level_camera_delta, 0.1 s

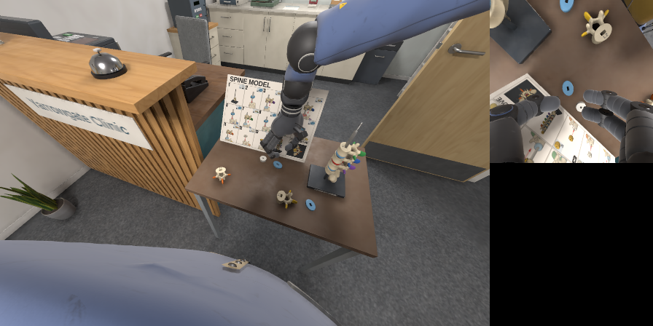R 139 469 437, 0 100 0, -92 0 -40, 35, tips 0 -29 159, 15 28 160, -15 28 160. Base. Camera 574, 0 78 63, 100 0 0

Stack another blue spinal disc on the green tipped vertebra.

R500529506501500500501t500500500i500500500m500500500 B500500500
